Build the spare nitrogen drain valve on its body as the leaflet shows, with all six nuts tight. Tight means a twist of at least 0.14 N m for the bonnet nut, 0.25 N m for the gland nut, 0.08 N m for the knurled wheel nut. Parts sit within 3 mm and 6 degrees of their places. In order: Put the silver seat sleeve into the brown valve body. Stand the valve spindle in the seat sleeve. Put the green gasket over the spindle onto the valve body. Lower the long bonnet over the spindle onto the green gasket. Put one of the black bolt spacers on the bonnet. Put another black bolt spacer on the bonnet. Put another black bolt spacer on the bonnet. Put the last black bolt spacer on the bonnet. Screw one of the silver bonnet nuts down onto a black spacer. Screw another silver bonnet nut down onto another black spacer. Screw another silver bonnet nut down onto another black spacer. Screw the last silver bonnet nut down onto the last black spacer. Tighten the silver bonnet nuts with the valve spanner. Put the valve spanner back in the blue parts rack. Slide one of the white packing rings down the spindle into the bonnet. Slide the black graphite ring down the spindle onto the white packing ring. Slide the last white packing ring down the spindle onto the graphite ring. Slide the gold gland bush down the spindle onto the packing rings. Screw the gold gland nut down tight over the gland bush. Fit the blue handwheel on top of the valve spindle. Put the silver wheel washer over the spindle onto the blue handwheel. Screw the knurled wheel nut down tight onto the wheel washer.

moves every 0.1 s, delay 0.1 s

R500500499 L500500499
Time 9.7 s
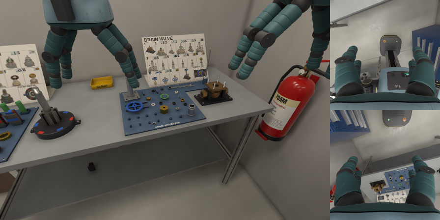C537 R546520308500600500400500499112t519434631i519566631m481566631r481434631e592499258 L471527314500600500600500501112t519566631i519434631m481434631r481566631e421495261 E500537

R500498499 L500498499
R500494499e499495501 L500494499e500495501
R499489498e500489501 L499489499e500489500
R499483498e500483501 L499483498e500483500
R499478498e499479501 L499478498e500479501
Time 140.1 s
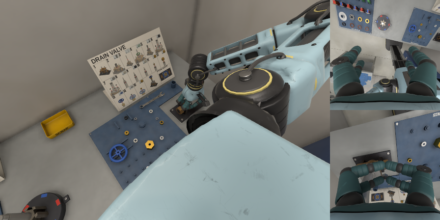C558 R531642351500600500410500457000t519493608i519507608m481510609r481490609e586540327 L396520239500600500561500579100t519558631i519442631m481442631r481558631e416499173 E448558

R513514518500510500500
R509516509
R504514503501502500500
R502509500
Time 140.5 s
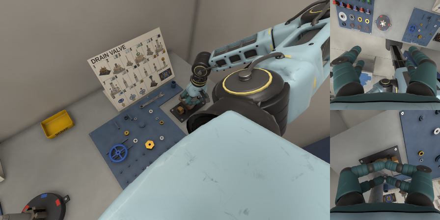C558 R534647355500600499406500466000t519493608i519507608m481510609r481490609e585542328 L397520239500600500561500579100t519558631i519442631m481442631r481558631e416499173 E448558

R500506498
hold
hold
hold
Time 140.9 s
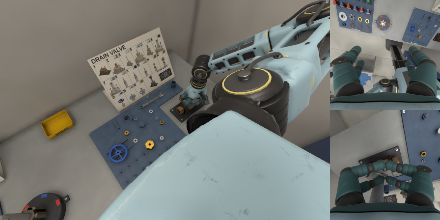C558 R534649355500600500406500466000t519493608i519507608m481510609r481490609e585542329 L397520239500600500561500579100t519558631i519442631m481442631r481558631e416499173 E448558

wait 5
R501505499
R501510500500499500500
R500513500
R500511499
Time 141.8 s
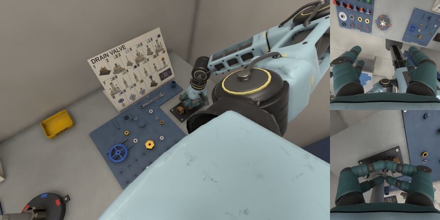C558 R534652356500600500406500465000t519493608i519507608m481510609r481490609e583543331 L397520239500600500561500579100t519558631i519442631m481442631r481558631e416499173 E448558

R500509499
R501506498
R500504498
hold
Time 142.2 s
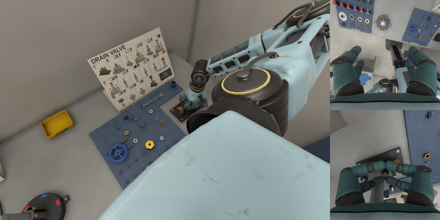C558 R534654355500600500406500465000t519493608i519507608m481510609r481490609e582544332 L397520239500600500561500579100t519558631i519442631m481442631r481558631e417499173 E448558

hold
R500498499
R501497499t500498500i500501500m500499499r500501499
R502499496504500501500t500494501i500505501m500503500r500497500
R504502492507500503500t500492501i500508501m500506500r500494500
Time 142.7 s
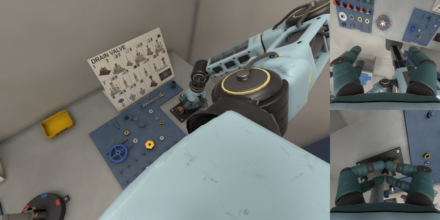C558 R534654355500600501406501465000t519491609i519508608m481509609r481491609e583544331 L397520239500600500561500579100t519558631i519442631m481442631r481558631e417499173 E448558

R506508491510500504500t500493501i500508501
R508511497510500504500t500496500
R503509509507500503500
R495504518
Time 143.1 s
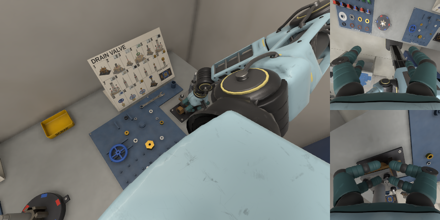C558 R536657355496599512406500465015t519485609i519515609m481516609r481485609e583543331 L397520239500600500561500579100t519558631i519442631m481442631r481558631e416499173 E448558

R487500516
R485500505
R492500488
R502499478
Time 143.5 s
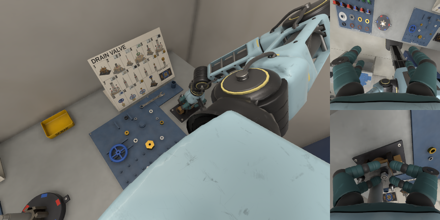C558 R532658357495599513406500465015t519485609i519516609m481516609r481484609e582545332 L396520239500600500561500579100t519558631i519442631m481442631r481558631e417499172 E448558

R513499482
R516499491
R509499509
R498500520
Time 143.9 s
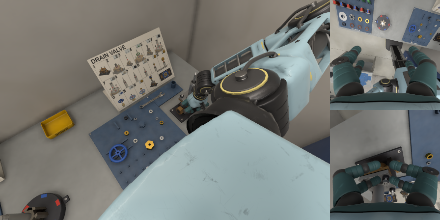C558 R536658355495599513406500465015t519485609i519516609m481516609r481484609e583543331 L397520239500600500561500579100t519558631i519442631m481442631r481558631e416499173 E448558

R488500517
R485500506
R492500489
R502499478
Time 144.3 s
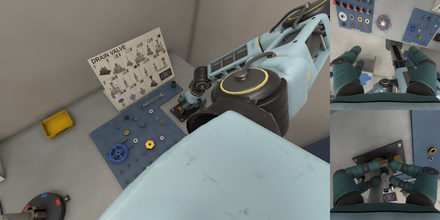C558 R532658357495599513406500465015t519485609i519516609m481516609r481484609e581545332 L397520239500600500561500579100t519558631i519442631m481442631r481558631e417498172 E448558

R513499481
R516499491
R509499509
R498500520
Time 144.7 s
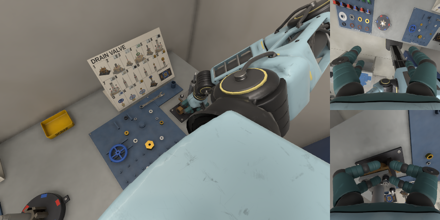C558 R536658355495599513406500465015t519485609i519516609m481516609r481484609e583543331 L397520239500600500561500579100t519558631i519442631m481442631r481558631e416499173 E448558

R487500517
R485500506
R492500489
R502499477
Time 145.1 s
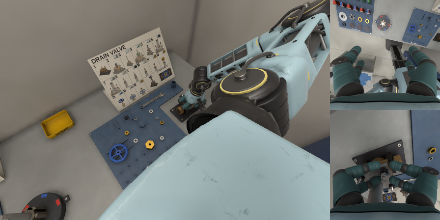C558 R532658357495599513406500465015t519485609i519516609m481516609r481484609e581545332 L397520239500600500561500579100t519558631i519442631m481442631r481558631e417498172 E448558

R513499481
R516499491e509496491
R509499509e503501497
R498500520
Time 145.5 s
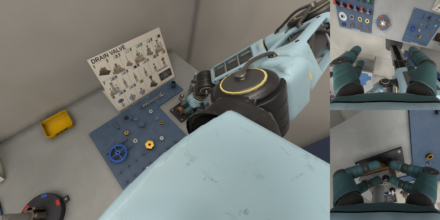C558 R536658355495599513406500465015t519485609i519516609m481516609r481484609e583544331 L397520239500600500561500579100t519558631i519442631m481442631r481558631e416499173 E448558

R488500516
R485501507
R492500489
R502499478
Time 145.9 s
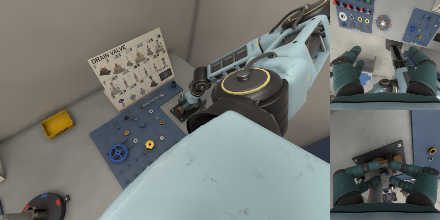C558 R532658357495599513406500465015t519485609i519516609m481516609r481484609e582546332 L396520239500600500561500579100t519558631i519442631m481442631r481558631e417499172 E448558

R513498481
R516499491
R509499509
R498500520
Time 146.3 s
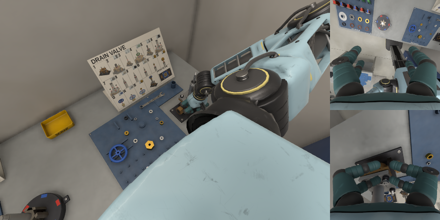C558 R536658355495599513406500465015t519485609i519516609m481516609r481484609e583544331 L397520239500600500561500579100t519558631i519442631m481442631r481558631e416499173 E448558

R488500517
R485501506
R492500489
R502499477
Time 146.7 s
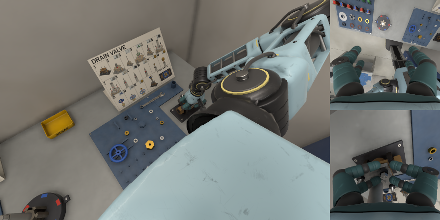C558 R532658357495599513406500465015t519485609i519516609m481516609r481484609e581546332 L397520239500600500561500579100t519558631i519442631m481442631r481558631e417499172 E448558

R513498481
R516499491
R509499509
R498500520
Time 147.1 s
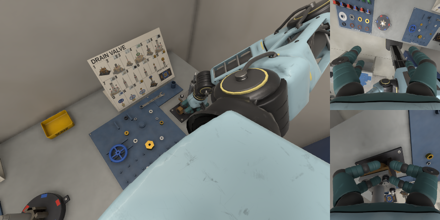C558 R536658355495599513406500465015t519485609i519516609m481516609r481484609e583544331 L397520239500600500561500579100t519558631i519442631m481442631r481558631e416499173 E448558

R487500517
R485500507
R492500489m500498499
R502499478
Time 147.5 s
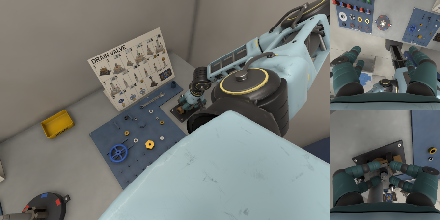C558 R532658357495599512406500465015t519485609i519516609m481516609r481484609e581545332 L397520239500600500561500579100t519558631i519442631m481442631r481558631e417499172 E448558

R513499481
R516499491
R509499509
R498500520
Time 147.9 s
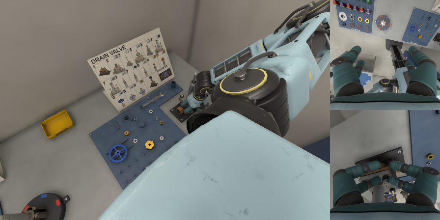C558 R536658355495599513406500465015t519485609i519516609m481516609r481484609e583543332 L397520239500600500561500579100t519558631i519442631m481442631r481558631e416499173 E448558

R488500517
R485500508
R488500499
hold
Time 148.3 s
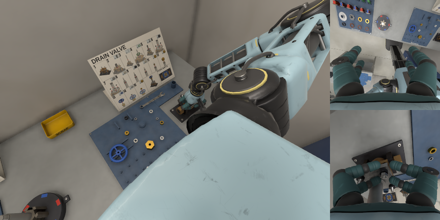C558 R532658358495599513406500465015t519485609i519516609m481516609r481484609e581545333 L397520239500600500561500579100t519558631i519442631m481442631r481558631e417499172 E448558

hold
hold
hold
R503500488
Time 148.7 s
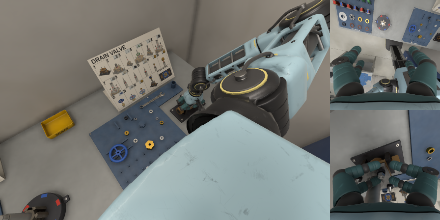C558 R531658358495599513406500465015t519485609i519516609m481515609r481484609e580546334 L397520239500600500561500579100t519558631i519442631m481442631r481558631e416499173 E448558

R508500479
R515499482
R516499492r500504498
R509498509
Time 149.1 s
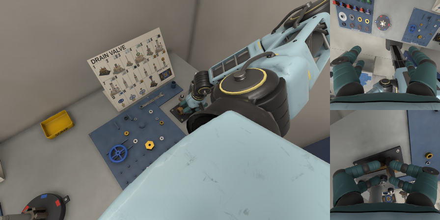C558 R535658353495599513406500465015t519485609i519516609m481515609r481484610e582543331 L397520239500600500561500579100t519558631i519442631m481442631r481558631e416499172 E448558

R498500519
R488500516
R485501506r500499500
R492500489
